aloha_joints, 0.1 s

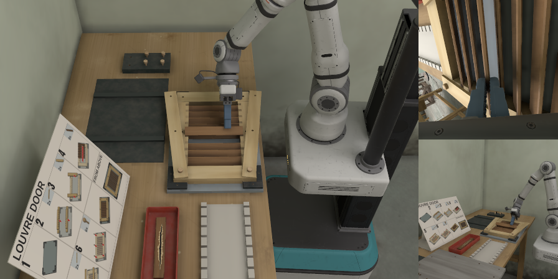R joints 11 10 139 53 59 -54, 372 94 50, -4 71 -71, 4 -71 -71, 5. Torso joints 380. Base. Camera 374 1135 1175, 3 -66 -75, -100 -5 0
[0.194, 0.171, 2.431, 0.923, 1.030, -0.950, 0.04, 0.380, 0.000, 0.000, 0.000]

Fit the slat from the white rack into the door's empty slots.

[0.189, 0.175, 2.435, 0.930, 1.023, -0.955, 0.04, 0.380, 0.000, 0.000, 0.000]
